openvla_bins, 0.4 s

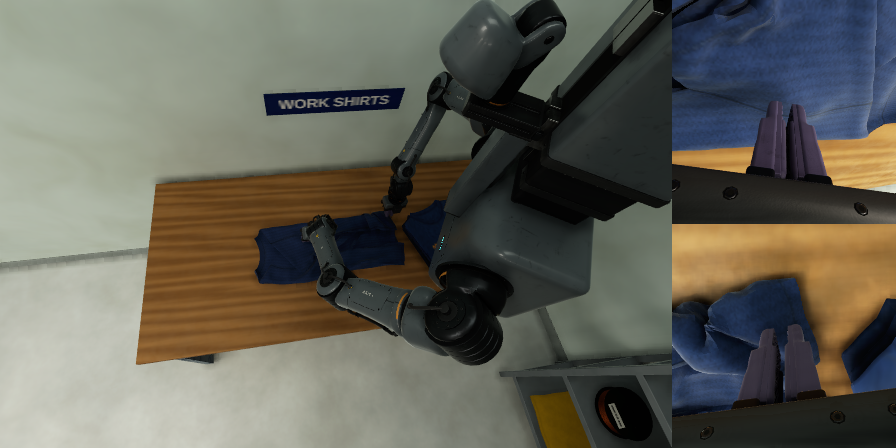R 232 -49 1390, -8 44 89, 97 -19 18, 10. L -125 59 1310, -42 25 87, -89 5 -44, 6. Base. Camera 1271, 8 -44 -89

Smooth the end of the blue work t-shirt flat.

127 140 150 128 129 128 14 119 134 146 128 128 128 25 128 128 128
